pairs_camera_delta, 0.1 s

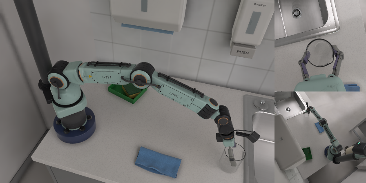R 339 220 867, 40 73 55, -27 67 -69, 68. Camera 839, 1 -72 -70

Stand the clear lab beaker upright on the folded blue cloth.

position x=-7 y=-6 z=-6 grip=-10
